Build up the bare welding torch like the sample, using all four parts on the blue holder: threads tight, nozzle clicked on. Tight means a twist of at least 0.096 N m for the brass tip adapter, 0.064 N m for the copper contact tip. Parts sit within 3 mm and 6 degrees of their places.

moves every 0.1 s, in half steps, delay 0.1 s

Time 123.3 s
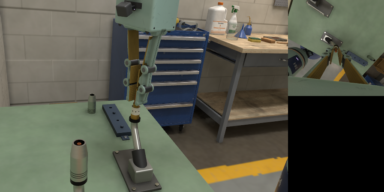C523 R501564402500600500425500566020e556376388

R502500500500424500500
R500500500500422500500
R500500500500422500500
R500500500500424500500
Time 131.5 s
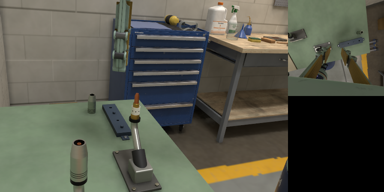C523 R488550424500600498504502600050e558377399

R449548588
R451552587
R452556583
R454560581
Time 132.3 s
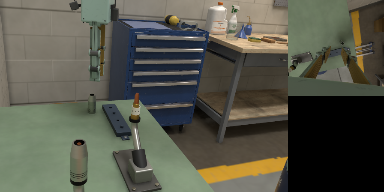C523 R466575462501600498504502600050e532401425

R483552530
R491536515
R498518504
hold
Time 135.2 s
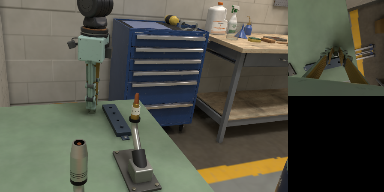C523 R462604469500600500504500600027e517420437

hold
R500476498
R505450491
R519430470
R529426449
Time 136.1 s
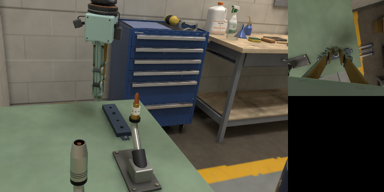C523 R469585458498600502504498600027e530401423

R543438425
R545440423
R545440423
R545442423
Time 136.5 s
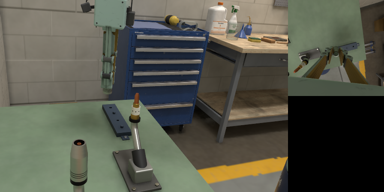C523 R480569439498600502504498600027e542388409

R546444423
R546446421
R546448419
R546452419
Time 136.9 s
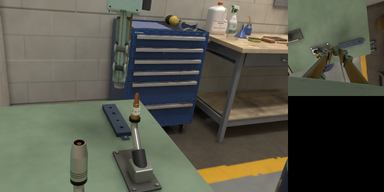C523 R490557422498600502504498600027e557377396

R543462425
R538474436
R526494455
R515506474
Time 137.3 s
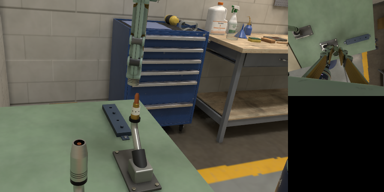C523 R499548406499600502504498600027e570370385

R505508489
hold
R498500500
hold
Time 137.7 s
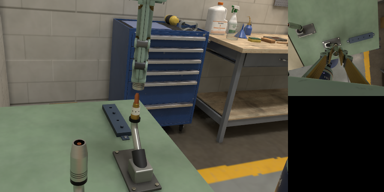C523 R501549402500600500504500600027e570370385

hold
R500500500
R500512500
R500532500
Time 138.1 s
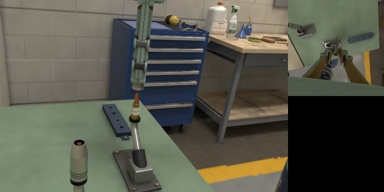C523 R501550402500600500504500600027e570370385

R498546500
R500552500
R502546500
R502536500
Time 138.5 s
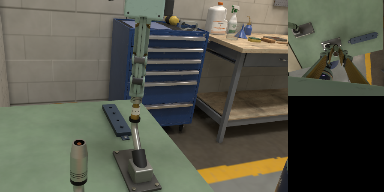C523 R501560402501600500504500600027e561374387

R500526500
R500524498
R500522498
R502520500
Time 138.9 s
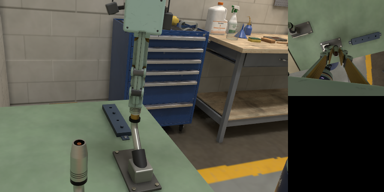C523 R501567402500600500504500600027e555377388

R500518502
R500516500
R500518500
R500520500
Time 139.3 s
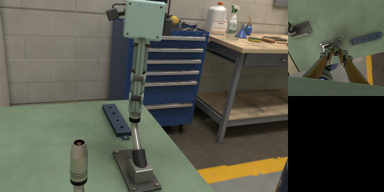C523 R501569402500600500504500600027e552379389

R500516500
hold
hold
R500504500
R500496500
R500494500
hold
hold
R500500500
hold
hold
hold
R500500500500500500518
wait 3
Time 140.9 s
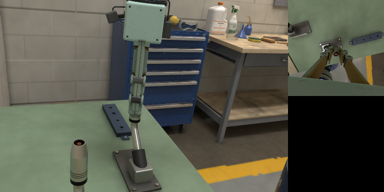C523 R501570402500600500504500600027e551379389

hold
hold
hold
hold
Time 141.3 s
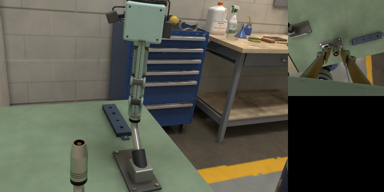C523 R501570402500600500504500600045e551379389

R500490500500500500535
R500464500
R500436500
R500414500
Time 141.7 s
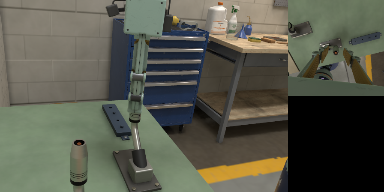C523 R501565402500600500504500600076e554377389

R500406500
R500412500
R500428500
R498452500
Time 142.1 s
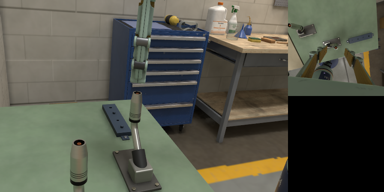C523 R501545402499600500504500600081e572370384

R500470500
hold
R500498500
hold
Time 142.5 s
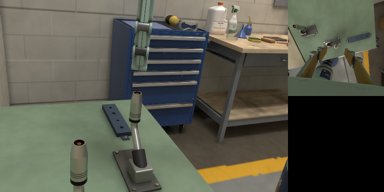C523 R501540402500600500504500600081e578368383

hold
hold
hold
hold
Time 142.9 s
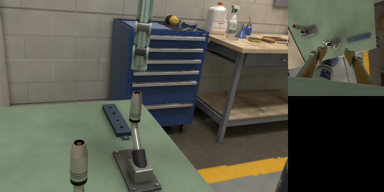C523 R501540402500600500504500600081e578368383

hold
hold
hold
hold
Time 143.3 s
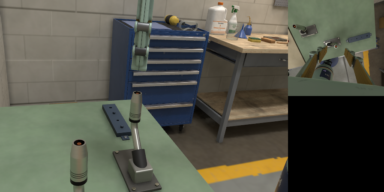C523 R501540402500600500504500600081e578368383

done
